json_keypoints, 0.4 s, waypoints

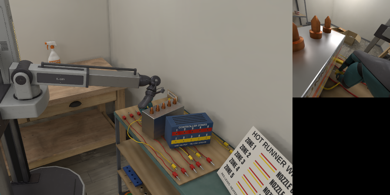R 750 -98 915, 17 -30 -94, -87 -49 0, 0, tips 15 38 121, 16 59 122, 7 33 70, -8 29 65, -16 31 56. Base. Camera 514 -1585 1884, 13 87 -48, 99 -14 1
{"arm": {"points": [728.7, -61.7, 1027.4, 758.3, -92.9, 915.0, 740.8, -102.7, 914.9], "thumb": [15.3, 37.8, 121.0], "index": [16.4, 58.7, 121.6], "middle": [6.7, 32.7, 69.9], "ring": [-8.2, 28.5, 64.6], "little": [-16.5, 31.4, 56.0]}, "base": [0.0, 0.0, 0.000]}

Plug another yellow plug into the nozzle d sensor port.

{"arm": {"points": [731.3, -65.0, 1027.6, 760.9, -96.2, 915.1, 743.5, -106.0, 915.0], "thumb": [23.4, 76.0, 96.9], "index": [25.4, 17.4, 96.5], "middle": [6.7, 32.9, 69.5], "ring": [-8.4, 28.6, 62.9], "little": [-15.8, 31.5, 56.7]}, "base": [0.1, -0.1, 0.000]}
